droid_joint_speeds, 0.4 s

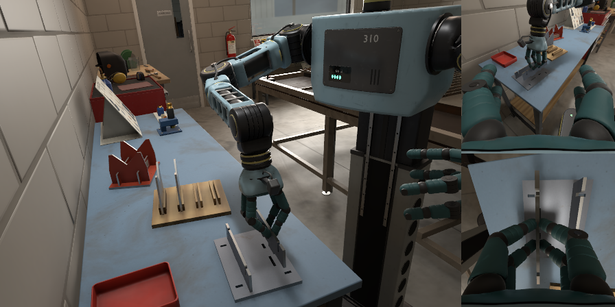R joints 74 14 -88 84 -103 75 -88, 470 46 82, 3 20 -98, 93 -37 -5, 0, tips 19 -8 129, 19 7 130, -19 7 131, -19 -7 131. L joints -31 41 37 122 123 -76 20, 366 267 233, 36 -90 -25, -93 -37 -2, 112, tips 19 66 131, 19 -66 131, -19 -66 131, -19 66 131. Torso joints 770. Base. Camera 821 435 477, -53 -75 -39, -79 60 -8

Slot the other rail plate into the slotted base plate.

[-0.03, -0.02, -0.03, -0.05, -0.02, -0.04, -0.02, 1.00, 0.000, 0.000, 0.000, 0.000, 0.000, 0.000, 0.000, 0.000, 0.000, 0.000, 0.000, 0.000, 0.00, 0.00, 0.00, 0.00, 0.00, 0.00, 0.00, 0.00, 0.000, 0.000, 0.000, 0.000, 0.000, 0.000, 0.000, 0.000, 0.000, 0.000, 0.000, 0.000, 0.000, 0.000, 0.000, 0.000]
